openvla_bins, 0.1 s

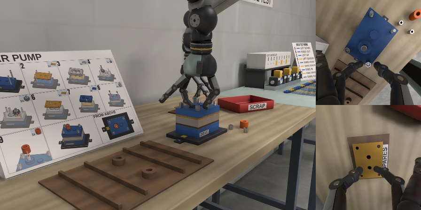R 137 -40 1197, 0 98 21, 74 14 -65, 24, tips 0 -22 145, 23 103 129, 0 20 147, -23 102 129. L 117 -4 828, 0 94 34, 98 7 -17, 24, tips 0 22 145, 23 -101 131, 0 -20 147, -23 -103 129. Base. Camera 287, -1 -98 -21

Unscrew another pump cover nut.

128 128 128 128 128 128 49 128 128 128 128 128 128 128 128 128 128 128 128 128 128 128 128 128 128 40 128 125 128 128 128 128 128 132 127 128 128 128 128 128 128
